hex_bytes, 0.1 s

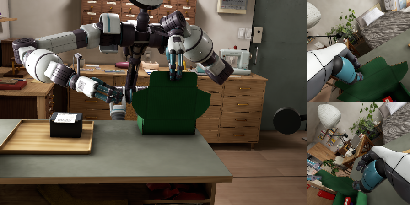R -129 318 1387, 94 26 20, 18 10 -98, 38, tips 21 28 154, 29 87 154, 6 87 154. L 95 237 1419, 2 99 -12, -18 12 98, 0, tips 21 -46 154, 30 -67 155, 6 -67 155. Base. Camera 1361, 1 24 97, 100 -6 0

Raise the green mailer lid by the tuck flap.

800800800800800800AD78008008008008008008008008007FD80D7F8800800800FFF8177687A47F985D7C68008397E6800800800
